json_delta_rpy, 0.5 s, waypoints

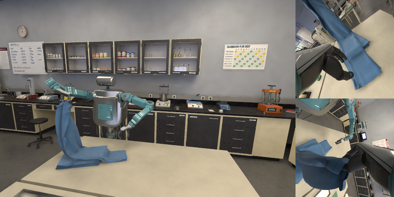R 582 -97 512, 35 25 -90, -51 86 4, 1, tips 15 36 125, 22 52 126, 5 53 127. L 414 360 186, 5 -9 -99, -46 88 -10, 47, tips 15 -15 124, 21 -77 125, 4 -78 125. Base. Camera 1535 862 778, -96 -23 -18, -24 97 1

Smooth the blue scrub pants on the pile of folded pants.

{"right": {"position": {"x": -0.8, "y": 0.2, "z": -0.2}, "rotation": {"roll": 0.1, "pitch": -0.2, "yaw": 0.0}, "grip": 0.00, "thumb": {"thumb_x": 4.4, "thumb_y": 33.0, "thumb_z": -14.5}, "index": {"index_x": -3.2, "index_y": -20.9, "index_z": -10.2}, "middle": {"middle_x": 0.0, "middle_y": -12.2, "middle_z": -6.7}}, "left": {"position": {"x": 0.0, "y": 0.3, "z": -28.3}, "thumb": {"thumb_x": -0.1, "thumb_y": -0.1, "thumb_z": 0.0}, "index": {"index_x": 0.0, "index_y": 0.1, "index_z": 0.0}, "middle": {"middle_x": -0.1, "middle_y": -0.7, "middle_z": 0.2}}, "base": {"forward": 0.0, "left": 0.1, "turn_left": 0.0}}
